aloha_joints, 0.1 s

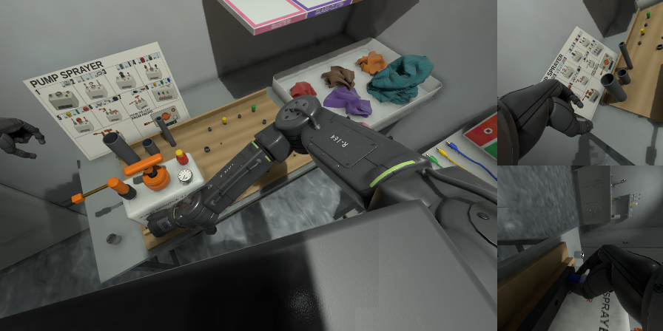R joints 67 3 -120 102 4 -35 22, 320 187 85, 55 27 -79, -42 91 2, 6, tips 13 26 104, 13 51 106, 6 38 54, -8 36 49, -18 34 44. L joints 37 78 -36 100 82 -56 -2, 513 412 272, 0 0 -100, -95 31 0, 16, tips 13 -19 105, 13 -60 105, 5 -36 62, -8 -34 55, -18 -32 50. Torso joints 849. Base. Head -15 61. Camera 116 -14 680, 46 -13 -88, -26 -97 0
[0.644, 1.369, -0.629, 1.746, 1.430, -0.979, -0.026, 0.20, 0.013, -0.019, 0.105, 0.013, -0.060, 0.105, 0.005, -0.036, 0.062, -0.008, -0.034, 0.055, -0.018, -0.032, 0.050, 1.171, 0.046, -2.092, 1.788, 0.074, -0.606, 0.380, 0.07, 0.013, 0.026, 0.104, 0.013, 0.051, 0.106, 0.006, 0.038, 0.054, -0.008, 0.036, 0.049, -0.018, 0.034, 0.044, 0.849, 0.000, 0.000, 0.000, -0.264, 1.068]

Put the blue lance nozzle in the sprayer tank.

[0.644, 1.369, -0.629, 1.746, 1.430, -0.979, -0.026, 0.20, 0.014, -0.019, 0.104, 0.013, -0.060, 0.105, 0.005, -0.037, 0.062, -0.008, -0.034, 0.055, -0.018, -0.032, 0.050, 1.170, 0.047, -2.092, 1.788, 0.074, -0.605, 0.380, 0.06, 0.013, 0.025, 0.104, 0.013, 0.053, 0.106, 0.006, 0.038, 0.054, -0.008, 0.036, 0.049, -0.018, 0.034, 0.044, 0.849, 0.000, 0.000, 0.000, -0.264, 1.067]
